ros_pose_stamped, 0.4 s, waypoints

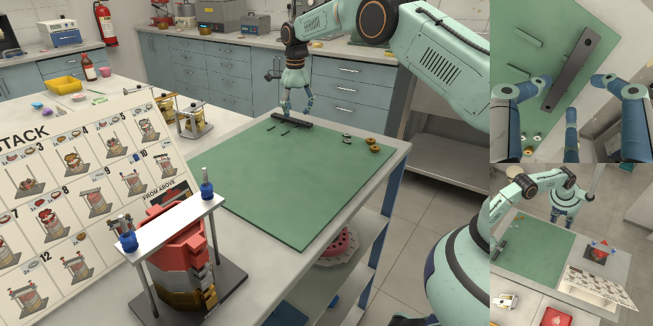R 609 -250 56, 0 0 -100, 0 -100 0, 62, tips 0 -39 147, 34 20 146, -34 19 147. Base. Camera 49 588 476, 59 -61 -53, -74 -67 -5
pose: {position: {x: 0.6095, y: -0.2500, z: 0.0556}, orientation: {x: 1.000, y: 0.001, z: -0.001, w: 0.001}}
gripper: {position: 0.0619}
thumb: {thumb_x: 0.0000, thumb_y: -0.0389, thumb_z: 0.1465}
index: {index_x: 0.0338, index_y: 0.0196, index_z: 0.1464}
middle: {middle_x: -0.0337, middle_y: 0.0192, middle_z: 0.1468}
base: {forward: 0.0000, left: 0.0000, turn_left: 0.000}

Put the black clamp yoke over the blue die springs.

pose: {position: {x: 0.6105, y: -0.2471, z: 0.0271}, orientation: {x: 1.000, y: 0.002, z: -0.001, w: 0.002}}
thumb: {thumb_x: 0.0000, thumb_y: -0.0393, thumb_z: 0.1464}
index: {index_x: 0.0340, index_y: 0.0196, index_z: 0.1462}
middle: {middle_x: -0.0341, middle_y: 0.0195, middle_z: 0.1467}
base: {forward: -0.0002, left: 0.0000, turn_left: 0.000}
